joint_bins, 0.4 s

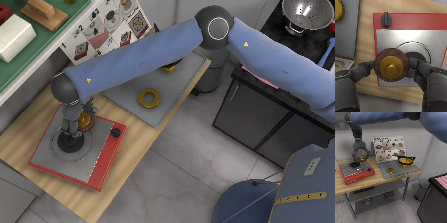R joints 113 -2 -122 59 -73 35 57, 943 92 137, 1 1 -100, -5 100 1, 85, tips 0 -54 176, 15 53 178, -15 53 178. Torso joints 555. Base. Camera 502 388 1262, 14 -38 -91, -90 -43 4

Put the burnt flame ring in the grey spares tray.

132 163 130 165 131 113 143 117 128 128 128 128 128 128 128 128 128 128 128 128 128
